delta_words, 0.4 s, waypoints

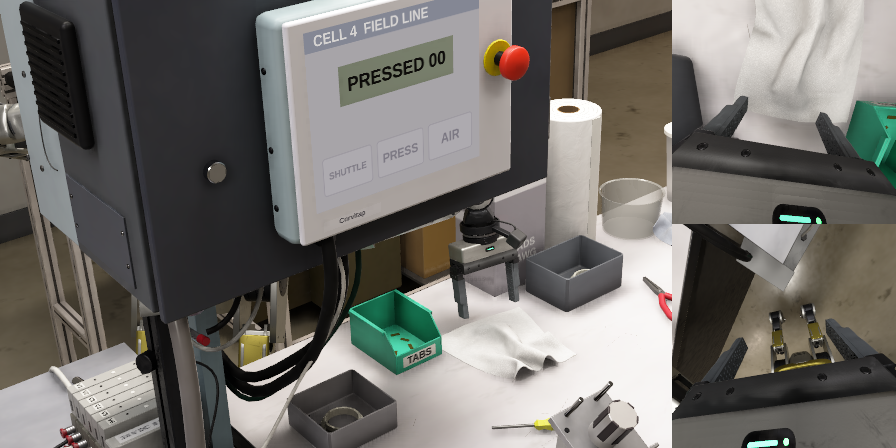R -415 816 1756, 0 100 0, -99 0 17, 110. L 211 986 1661, 9 98 -17, -89 0 -45, 96. Camera 1033, -3 44 90, 100 6 0

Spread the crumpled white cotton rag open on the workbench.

R right 0 L left 5 up 64 near 32 tipnear 3 ccw 10 tipright 4
